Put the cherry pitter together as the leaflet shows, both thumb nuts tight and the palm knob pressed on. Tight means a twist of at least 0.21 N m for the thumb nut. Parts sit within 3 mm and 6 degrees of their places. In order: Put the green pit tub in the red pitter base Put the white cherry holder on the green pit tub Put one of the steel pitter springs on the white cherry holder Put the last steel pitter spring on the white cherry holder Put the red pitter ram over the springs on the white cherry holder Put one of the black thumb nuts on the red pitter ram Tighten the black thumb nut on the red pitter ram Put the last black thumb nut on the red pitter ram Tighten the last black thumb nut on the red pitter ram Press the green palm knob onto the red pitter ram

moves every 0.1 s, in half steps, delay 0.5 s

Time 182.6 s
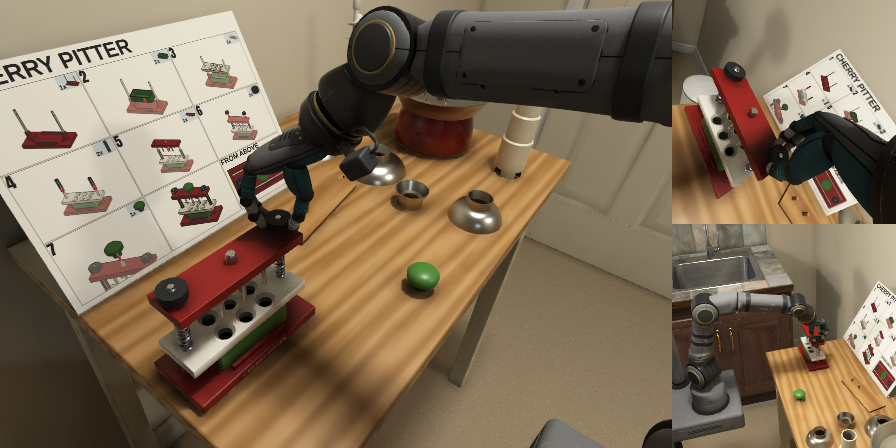C539 R489575350501600500405501532021t512522604i520555605m505557605e574520295

R500498503502592501500t502518494m500492497
R500500503503602500500m500491497
R502500504503610500500i499492498e452524576
R502500504502618501500t502518494
R503500502502626501500
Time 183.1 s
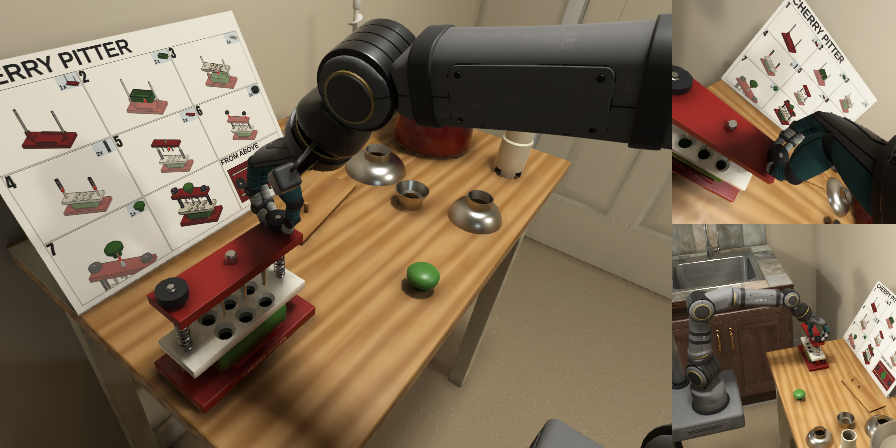C539 R489575350501600500436501577021t512523604i520556605m505558605e573520291

R503500502501626498500
R503500502501622498500
R503500500501600498500t500510497i499496499m500495498
R503500500501564498500t500501500i500499500m500499500
R503500500501512498500t500499500i500501500m500501500
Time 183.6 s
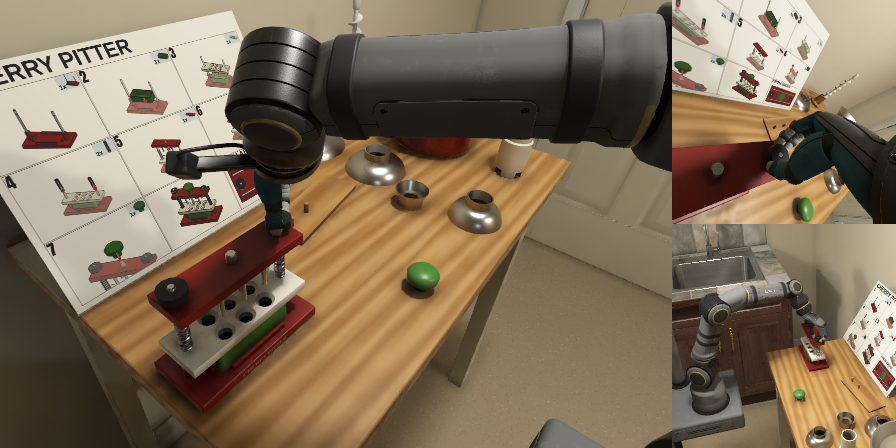C539 R488575350501600499503501600021t513523604i521556605m506558605e566523303

R503498500498456499500t500499500i500502500m500502500e538474493
R503498500498412499500t500499500i500503500m500502500
R503498500500384500500t500498500i500503500m500503500
R503498500500374500500t499491500i500508500m500508500
R503498500500370500500t499488499i499509500m500509500
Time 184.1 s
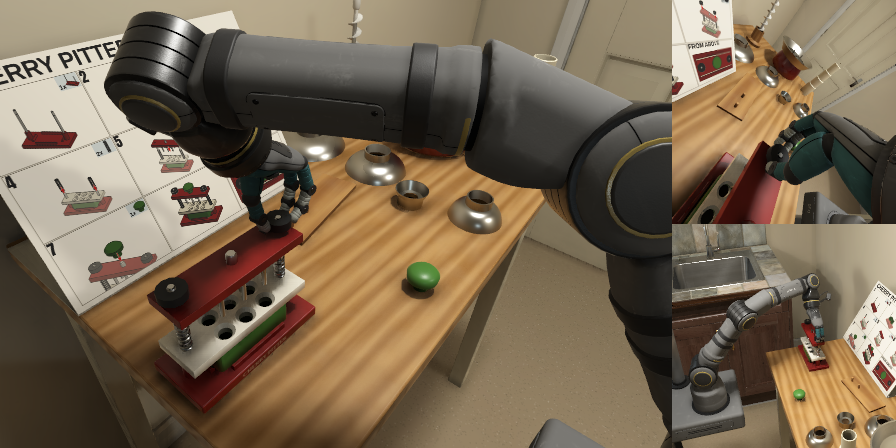C539 R488576351500600500574500567023t513522604i521556605m506558605e547535313

R502498501500374500500t499490500m500506500
R499498502500380500500t500495500m500503500
R499496502499388502500t500499500i500502500
R498496503500394503500t500501500
R498496506500400503500
